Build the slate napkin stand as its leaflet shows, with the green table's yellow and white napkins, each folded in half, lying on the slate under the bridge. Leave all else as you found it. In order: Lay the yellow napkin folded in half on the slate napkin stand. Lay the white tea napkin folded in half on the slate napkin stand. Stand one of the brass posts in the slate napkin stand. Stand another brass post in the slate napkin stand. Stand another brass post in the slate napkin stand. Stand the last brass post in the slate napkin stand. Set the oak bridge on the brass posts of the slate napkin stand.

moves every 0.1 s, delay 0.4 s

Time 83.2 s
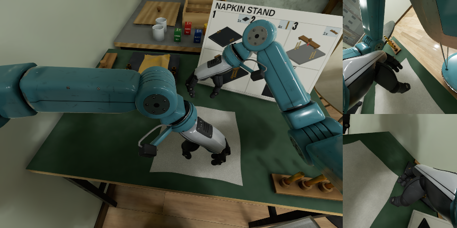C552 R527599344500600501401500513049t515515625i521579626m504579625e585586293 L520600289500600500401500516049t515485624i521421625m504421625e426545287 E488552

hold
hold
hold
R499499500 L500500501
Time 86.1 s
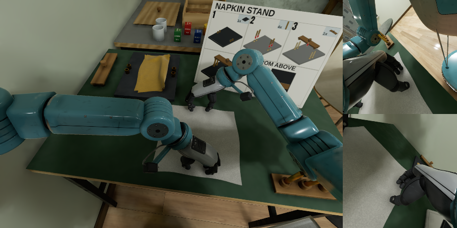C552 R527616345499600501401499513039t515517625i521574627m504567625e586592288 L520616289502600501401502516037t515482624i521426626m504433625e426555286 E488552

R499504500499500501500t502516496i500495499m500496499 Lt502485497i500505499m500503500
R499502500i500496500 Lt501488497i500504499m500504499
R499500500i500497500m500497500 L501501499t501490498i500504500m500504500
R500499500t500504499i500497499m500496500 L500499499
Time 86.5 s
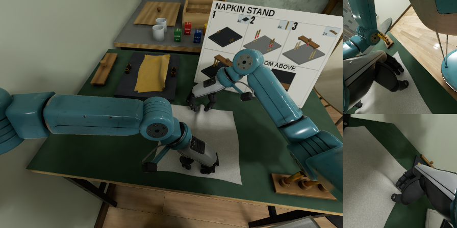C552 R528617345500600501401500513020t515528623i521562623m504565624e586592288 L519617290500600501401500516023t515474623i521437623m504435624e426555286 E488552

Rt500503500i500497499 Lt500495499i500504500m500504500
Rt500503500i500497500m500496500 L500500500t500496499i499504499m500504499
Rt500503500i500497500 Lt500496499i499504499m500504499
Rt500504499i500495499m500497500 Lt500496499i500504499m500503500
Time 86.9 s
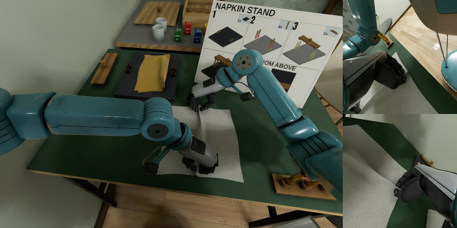C552 R527617345500600500401500513004t517540620i521557623m504562623e586592287 L519617289501600501401501516005t516461621i521442623m504439623e426555286 E488552

Rt500505499i500495499m500497500 Lt500495499i500505499m500503500
R500499500t500506499i500494499 L500500500
Rm500498499 Lt500494498i500506498m501503499
Rt500507498i499493498m500497500 Lt500493498i500507498m501504499
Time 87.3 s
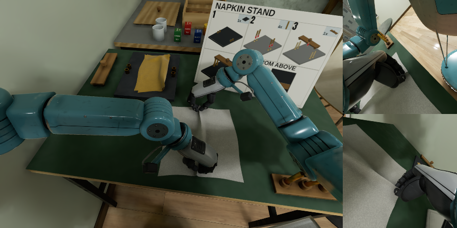C552 R527617345499600500401500513000t517542621i521556623m504557623e586592287 L519617289501600500401501516000t516459620i520444623m504443623e426555286 E488552

Rt500508497i499492497
Rm500497500
Ri500492497 Lt500492498m500504499
Rt500509497 Li499507497
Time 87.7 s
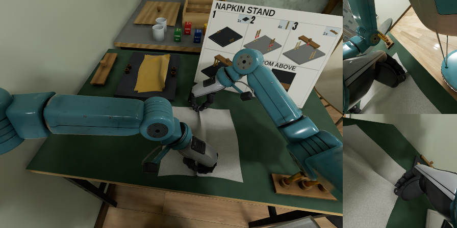C552 R527616345499600500401499513000t517542622i521555624m504555623e586592288 L519617289501600500401501516000t516459621i521445624m504445624e426555286 E488552

Ri500491497m501498499 Li499508497
Lt500491497m500505498
R500496500m500498499 L500496500
R500487500m500497499 L500488500e499489502
R501478500 L500479500i500509497
R501472500t500510496 L500472500
R500470500 L500469500
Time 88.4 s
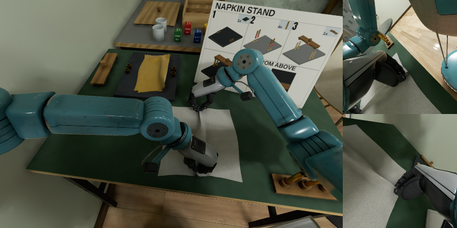C552 R527616345499600500401500513000t517542622i521555624m505553624e586592288 L519616289501600500401501516000t517459622i521445624m504445625e426555286 E488552

R499469501 L500469500t500490496m500505498
R500469500 L500469500i499509496
R500469500 L500469500
R500473500 L500472499e500482500
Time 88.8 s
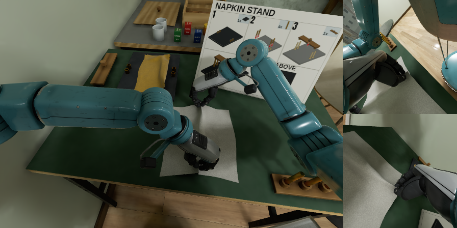C552 R527608344500600500401500513000t517542622i521555625m504552624e586589290 L519608289501600501401501516000t517459622i521445625m504446624e425550287 E488552

R499478501 L500478500
R500485500 L500486500
R500494500 L500494500
hold
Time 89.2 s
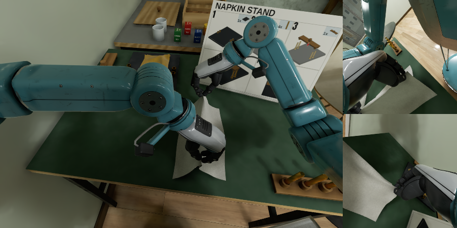C552 R527595344500600500401500513000t517542622i522555625m504552624e585584295 L519595289501600501401501516000t517459622i521445624m504447624e424543287 E488552

hold
hold
hold
R500493506501502500500 L500493506500501500500
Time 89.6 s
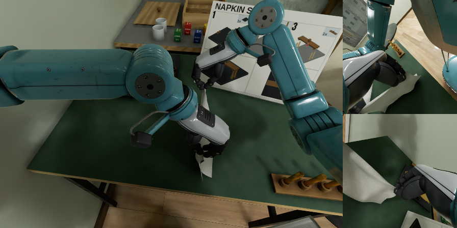C552 R527589345499600500401499513000t517542622i522555625m504552624e585581297 L519589289501600500401501516000t517459622i521445624m504447624e424539287 E488552

R501485512502503500500 L499485513500502500500
R502476519504505501500 L498477520500502500500
R503471524505506501500 L498471525501503500500
R503468527505506501500 L499468528501503500500
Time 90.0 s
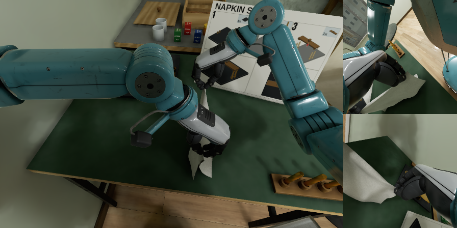C552 R527589345499600500401499513000t517542622i522555625m504552624e585581297 L519589289501600500401501516000t517459622i521445624m504447624e424539287 E488552

R503467527505506501500 L499468528501503501500
R502468526506507501500 L498468527501503501500
R502470524506507501500 L498470525501503500500e513485501
R502477519504505500500 L499477520501503500500e511487500
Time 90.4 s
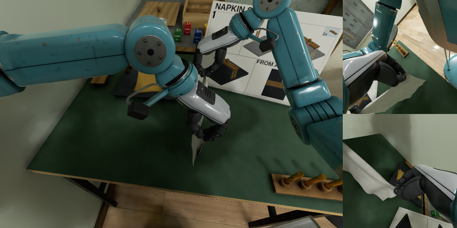C552 R528580352499600505402498519000t517542622i522555625m504552624e583575302 L519580297501600501402501519000t517459622i521445624m504447624e426537287 E488552

R501484514503503500500 L499484514501502500500
R501491507 L500492508
hold
L500500500
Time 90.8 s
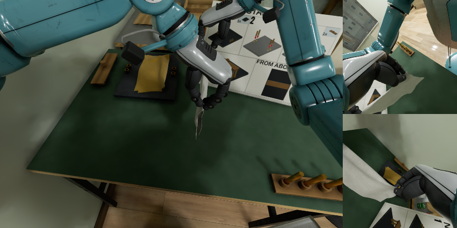C552 R529566364498599512404495528000t517542622i522555625m504552624e580565307 L518566309501600502403500524000t517459622i521445624m504447624e431531288 E488552

hold
hold
B502499502
B511495509
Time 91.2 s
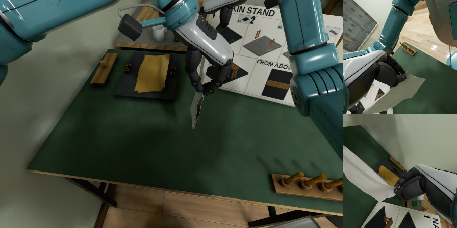C552 R529561367498599514405494530000t517542622i522555625m504552624e579561309 L518562313501600503403500526000t517459622i521445624m504447624e434529288 E488552

B525490521
B539485532
B547482538
B548482540
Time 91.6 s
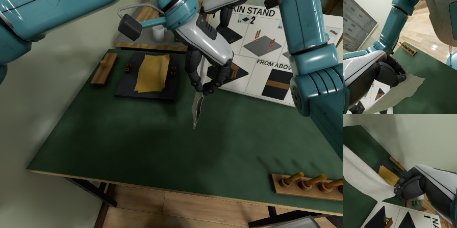C552 R529561367498599515405494531000t517542622i522555625m504552624e579561309 L518562313501600503403500525000t517459622i521445624m504447624e434529288 E488552

B543484536
R499499499 B533487528
B519493516
hold
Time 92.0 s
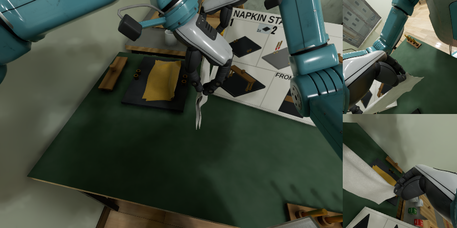C552 R529562367498599515405494531000t517542622i522555625m504552624e579561309 L518562313501600503403500525000t517459622i521445624m504447624e434529288 E488552

hold
hold
hold
hold
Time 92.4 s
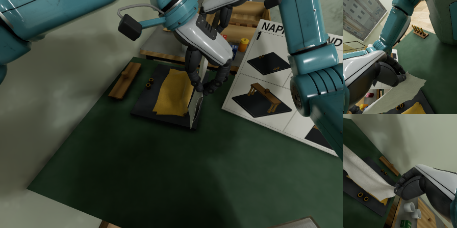C552 R529562367498599514405494531000t517542622i522555625m504552624e578561308 L518562312501600502403500525000t517459622i521445624m504447624e434529287 E488552

hold
hold
hold
hold
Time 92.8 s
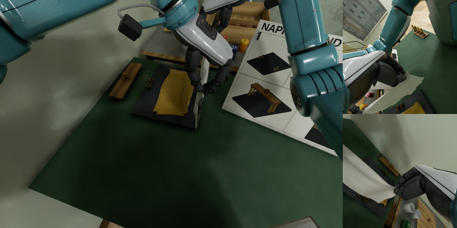C552 R529562367498599515405494531000t517542622i522555625m504552624e579561309 L518562313501600503403500525000t517459622i521445624m504447624e434529288 E488552

hold
hold
R501505509502502500500 L499505510500501500500
R503510520504505500500 L499510521501503500500e510502501
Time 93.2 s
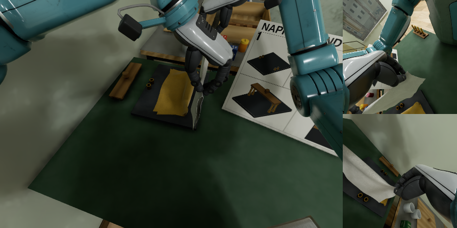C552 R529562367498599515405494531000t517542622i522555625m504552624e579561309 L518562313501600503403500525000t517459622i521445624m504447624e434529288 E488552

R504516530505508501500 L499515532501504500500e518498501
R505518536507510501500 L498517539502505499500e525498501
R505520538508511500500 L497520541502505499500e532506501
R504521536507510500500 L497521538502505500500
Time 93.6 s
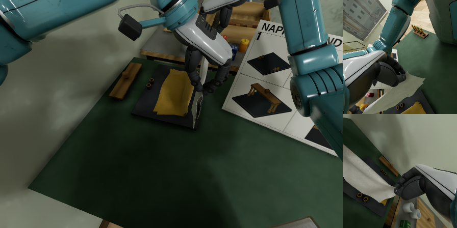C552 R529562369499599516405494532000t517542622i522555625m504552624e579562309 L518562314501600503403500526000t517459622i521445624m504447624e435530288 E488552

R501522523505506500500 L497522524
R499520509 L498520509501501500500
R498512501 L498513502
Ri499491497
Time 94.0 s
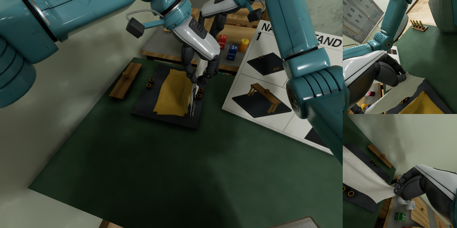C552 R531570383501597524410490543000t517542622i522555625m504552624e577563309 L517569329502600505405501533000t517459622i521445624m504447624e445530289 E488552

hold
L500500499
Ri499491496
Rm500497499
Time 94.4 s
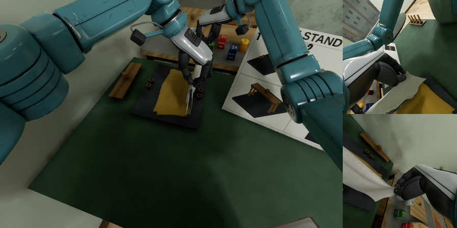C552 R532577389502596528413488547000t517542622i522555625m504552624e576566308 L516577336502600506406500535000t517459622i521445624m504447625e452535289 E488552

hold
hold
hold
hold
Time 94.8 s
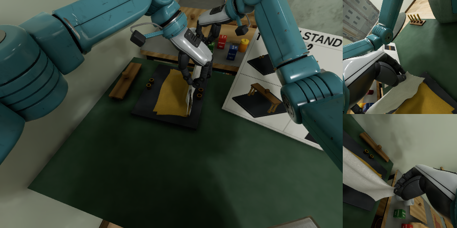C552 R532577389502596528413488547000t517542622i521554625m504552624e576566308 L516577336502600506406500535000t517459622i521445624m504447625e451535289 E488552

L500500499
hold
hold
hold
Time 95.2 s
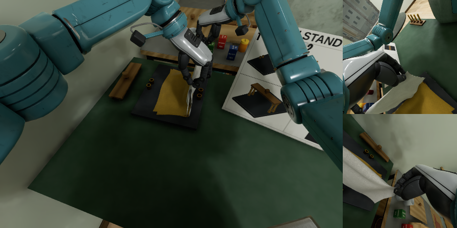C552 R532577389502596528413488547000t517542622i521554625m504551624e576566308 L516577336502600506406500535000t517459622i521445624m504447625e451535289 E488552

hold
R496510500500501500500 L496509500500501500500
R492519500 L492518500
R488524501 L488523502
R486523503 L485523503
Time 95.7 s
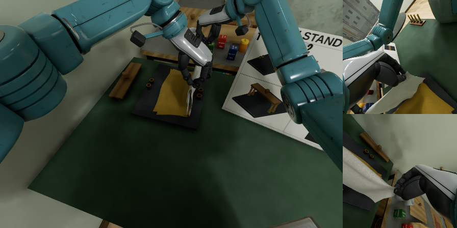C552 R532577389502596528413488547000t517542622i521554625m504551624e576566308 L516577335502600506406500535000t517459622i521445624m504447625e451535289 E488552

R484522504 L483521504
R481519505 L481519505
R479518506 L479518506e487506499
R479517506 L478518506
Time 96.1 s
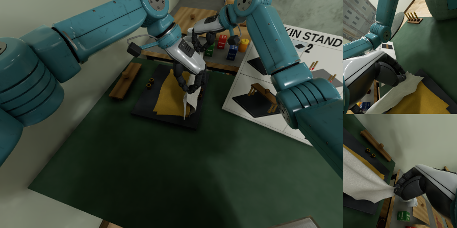C552 R528585389502596528413488548000t517542622i521554625m504551624e574569307 L512585336502600506407500536000t517459622i521445624m504447625e448539289 E488552

R479517506501500500500 L479517506
R479517507 L479517506
R479517507 L479517506
R479517506 L478517507
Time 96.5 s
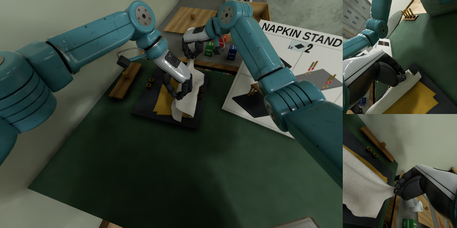C552 R520593392502596528413488548000t517542622i521554625m504551624e569571307 L504593338502600506407500536000t517459622i521445624m504447625e443543289 E488552

R479518506 L479517506
R479517506 L480517506
R481515506 L481516506
R484513505 L484513505
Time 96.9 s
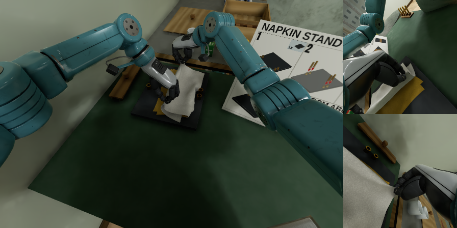C552 R511601394502596528413488548000t517542622i521554625m504551624e561571308 L495600341502600506407500536000t517459622i521445624m504447625e439547289 E488552

R491508503 L491508503
L497503500
R500500500
hold
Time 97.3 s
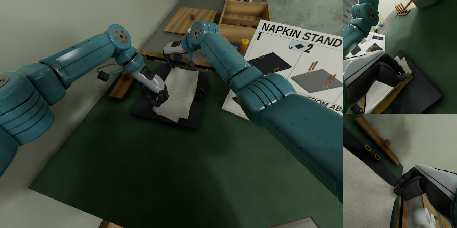C552 R502608397502596528413488548000t517542622i521554625m504551624e552568309 L486607344503600506407500536000t517459622i521445624m504447625e438551288 E488552

hold
hold
hold
hold
L499500501t500490497i499509497
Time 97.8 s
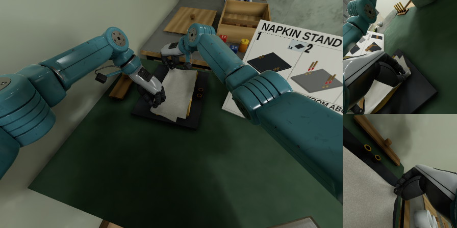C552 R501609397502596529413487548000t517542622i521554625m504551624e549566309 L485609344502600506407500536000t517459622i521445624m504447625e438552288 E488552

Lt499495498i499505498m500501499
L499499501t499506501i500496500m500493500
L499499501t499507502i500496501m500494501
L498499502t499514502i500489501m500488501
L498500502t499507502i500495501m500495501
L498500502t500508500i500492500m500492500
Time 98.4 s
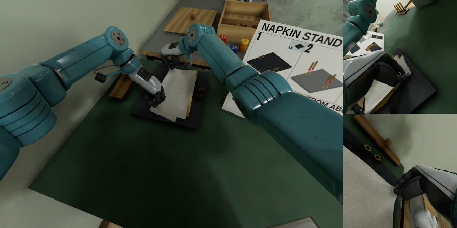C552 R501609397502596529413487548000t517542622i521554625m504551624e549566309 L484609344502600506407500536000t516459622i521445625m504446625e438552288 E488552

L498499501t500501500i500498500m500499500
L498499501t500506500i500493500m500494500
Lt500510500i500490500m500490500
Lt500513500i500487500m500487500
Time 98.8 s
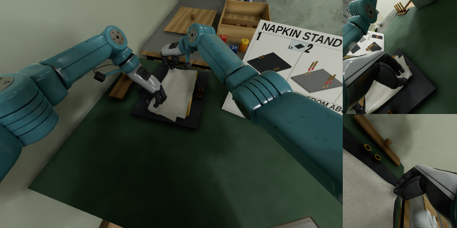C552 R501609397502596529413487548000t517542622i521555625m504551624e549566309 L484608345502600506407500536019t515470625i521437625m504436625e439552288 E488552

Lt500510500
hold
hold
hold
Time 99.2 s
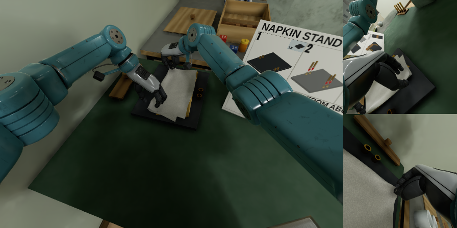C552 R501609397502596529413487548000t517542622i521555625m504551624e549566309 L483608345502600506407500536035t515478624i521428626m504428625e440551288 E488552

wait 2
L500501500
L500504500
L500507500
L500509500
L500509500
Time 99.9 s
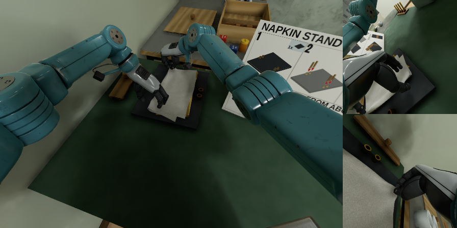C552 R501609397502596529413487548000t517542622i521555625m504551624e549566309 L483608345502600506407500536050t515485625i521421625m504421625e440551288 E488552

hold
hold
hold
L499501501
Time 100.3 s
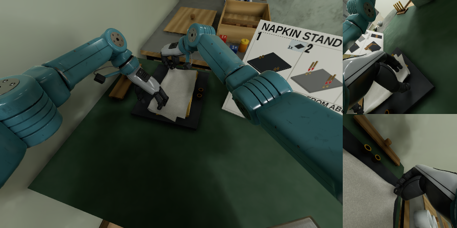C552 R501609397502596529413487548000t517542622i521555625m504551624e549566309 L483611345502600506407500536050t515485625i521421625m504421625e441553288 E488552

hold
L497501500
L494501500
L492501500
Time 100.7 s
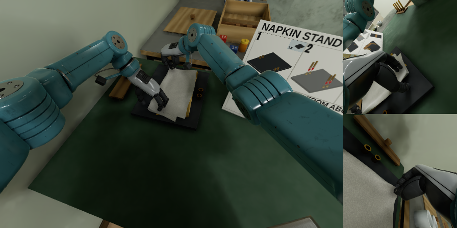C552 R501609397502596529413487548000t517542622i521555625m504551624e549566309 L483612345502600506407500536050t515485625i521421625m504421625e442553288 E488552

L493501500
L493501500i501501500
L493501500
hold
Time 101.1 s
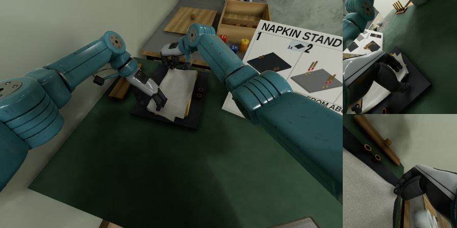C552 R501609397502596529413487548000t517542622i521555625m504551624e549566309 L481612345502600506407500536050t515485625i521420625m504421625e441553288 E488552

hold
L500501500
hold
hold
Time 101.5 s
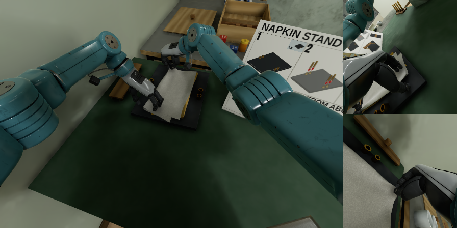C552 R501609397502596529413487548000t517542622i521555625m504551624e549566309 L479612345502600506407500536050t515486624i521420625m504421625e439553288 E488552

L500492500i500501500
L503484498500499500500t500497500i500503500m500503500
L512484494500495500500t500498500i500501500m500501500e478491499
L522490488499491500500t500494500i500503500m500502500
L527496484497489499500t500498500m500502500
L527498484497489499500t500495500i500505500m500505500
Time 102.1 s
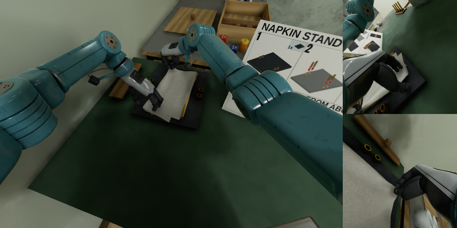C552 R501609397502596529413487548000t517542622i521555625m504551624e549566309 L478611345502600506407500536050t515486624i522421625m504421625e438553288 E488552

L524500486498490499500t500496500i500505500m500505500
L522502488499491499500t500496500i500505500m500505500
L520504489498492499500t500496500i500505500m500505500
L519505489498492499500t500496500i500505500m500505500
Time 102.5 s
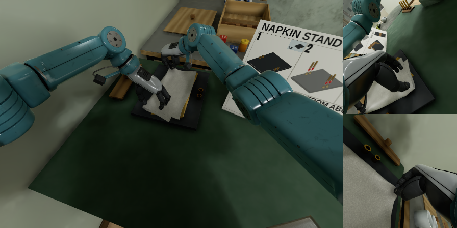C552 R501609397502596529413487548000t517542622i521555625m504551624e549566309 L486606341502600504403501525043t515481625i521424625m504423625e429551287 E488552

L517504490499493499500t500495500i500505500m500505500e498498500
L515504491499494499500t500499500i500501500m500501500e499497500
L509502495499496499500t500494498i499504499m500502499
Lt500498500i500501500m500501500
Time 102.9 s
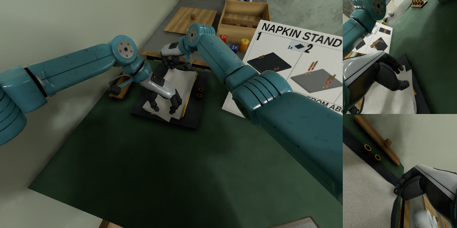C552 R501609397502596529413487548000t517542622i521555625m504551624e549566309 L496607335502600502401502512033t515477625i521430625m504429625e426552287 E488552

Lt500495499i500504499m500502499
Lt501491498i500506498m500504499
Lt500501500i500499500m500501500
Li500497501m500499501
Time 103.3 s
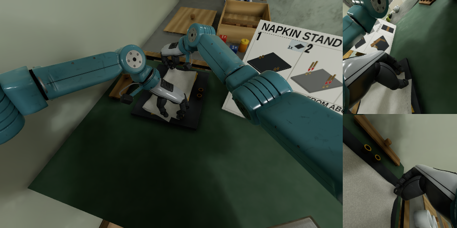C552 R501609397502596529413487548000t517542622i521555625m504551624e549566309 L502609332503600500400503503025t515473624i521434625m504433625e426551287 E488552

hold
hold
L500503500
L500506500
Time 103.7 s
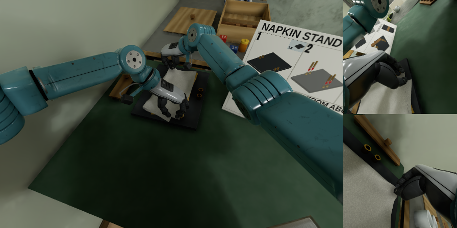C552 R501609397502596529413487548000t517542622i521555625m504551624e549566309 L502609332503600500400503503014t516466623i521439624m504436624e426551287 E488552

L500508500
L500508501500500499500
L501508501
L501507500
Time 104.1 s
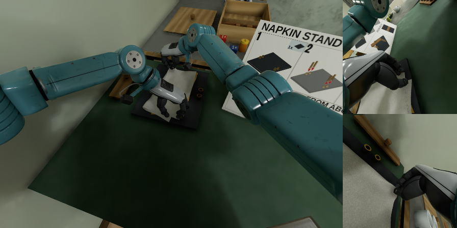C552 R501609397502596529413487548000t517542622i521555625m504551624e549566309 L502609332503600500400503502022t515472624i521435625m504435625e426551287 E488552

L500504500
hold
Lt500500501
hold
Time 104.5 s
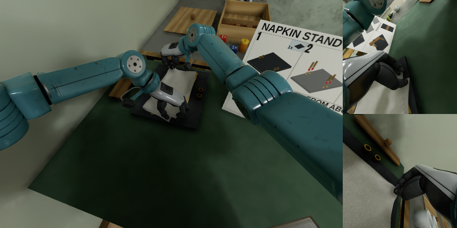C552 R501609397502596529413487548000t517542622i521555625m504551624e549566309 L502613332504600500400504503022t515472624i521435625m504435625e427554286 E488552

hold
L502504500t500499500
L504505501t500493498i500504499m500503499
L504505501t501486496i500508498m500505498
L504504500t501483495i499510497m500506498
L505503500
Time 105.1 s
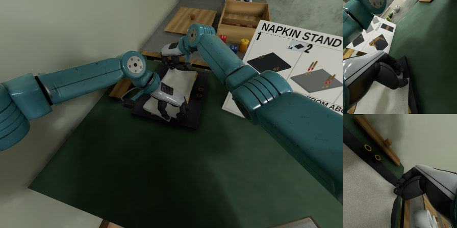C552 R501609397502596529413487548000t517542622i521555625m504551624e549566309 L502613332504600500400504502022t515471625i521435625m504435625e427554286 E488552

L504502501i500504499
L504502501t500496499i500503499m500501500
L504501501
Lt500496499i500504499m500501501
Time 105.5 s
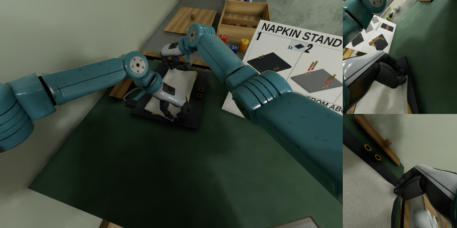C552 R501609397502596529413487548000t517542622i521555625m504551624e549566309 L504613332504600500400504503005t516461621i521442623m504439623e428554287 E488552

L501501500m500501501
Lt501496499i500505499
Lt501495499m500501501
hold
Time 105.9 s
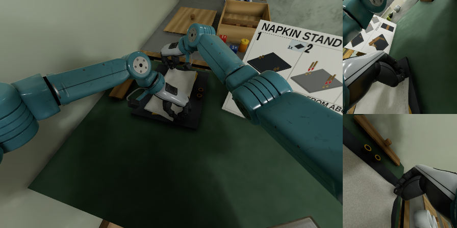C552 R501609397502596529413487548000t517542622i521555625m504551624e549566309 L506613333504600500400504503000t516456620i521445623m504443622e430555287 E488552

Lt501494498i499506498m500501500
Lm500501500
Rt500509497i499492497m500499499 L499500500m500501500
Rt499503499i499496498m500502500 L499498500t501494498i500507498
Rt498494501i500503500m500508501 L500496500
Rt498491502i500505501m500509502 L500495500m500501500
Rt499488502i500508501m500509501 L500495500t499509503i500497501m500496502
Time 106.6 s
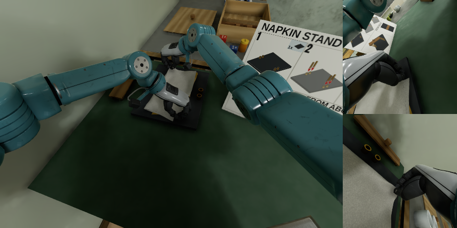C552 R501609397502596529413487548000t517542622i521555625m504551624e549566309 L506613333504600500400504503000t516455621i520445623m504446622e431555287 E488552

Rm500506501 L500500500
Rt500496501m500503500 Lm500497502
Rt500499500i500501500 Lm500499501
hold
